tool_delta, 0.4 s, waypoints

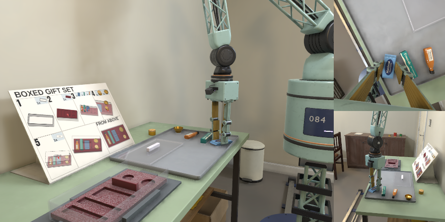R 226 293 1028, 0 100 0, -48 0 88, 44. Base. Camera 328, 0 17 99, 100 1 0

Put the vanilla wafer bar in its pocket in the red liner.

R507496461500500500489
